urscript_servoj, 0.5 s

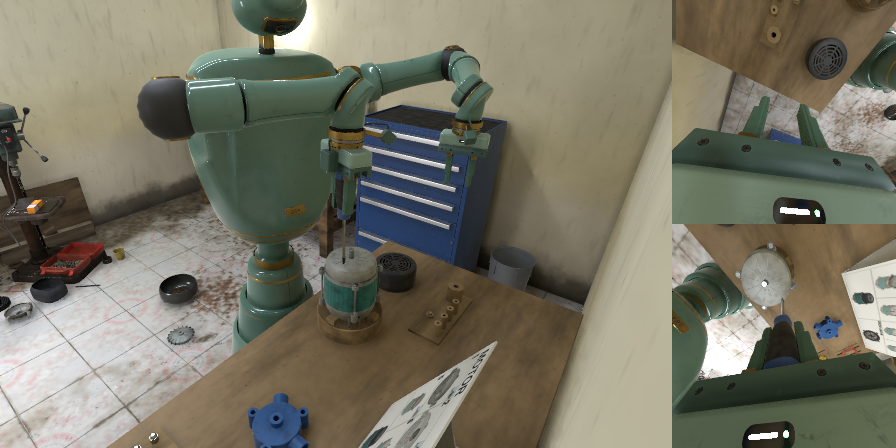R joints 105 18 -92 102 137 -112 35, 405 -35 345, 0 -4 -100, 100 -8 0, 29. L joints 128 68 -125 118 129 -98 16, 391 337 312, 0 0 -100, -86 -50 0, 40. Torso joints 413. Base. Camera 971 -456 676, -72 52 -47, 58 82 1
servoj([1.8287, 0.3142, -1.5997, 1.7816, 2.3852, -1.9551, 0.6085]) # right
rq_move(188) # right
servoj([2.2318, 1.1788, -2.1864, 2.0585, 2.2525, -1.7059, 0.2773]) # left
rq_move(163) # left
set_torso([0.413])
set_base([0.000, 0.000, 0.0000])

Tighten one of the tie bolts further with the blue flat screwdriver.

servoj([1.6594, 0.3557, -1.3974, 1.9538, 2.3884, -2.1867, -0.1451]) # right
rq_move(211) # right
servoj([2.2294, 1.1781, -2.1868, 2.0584, 2.2496, -1.7036, 0.2769]) # left
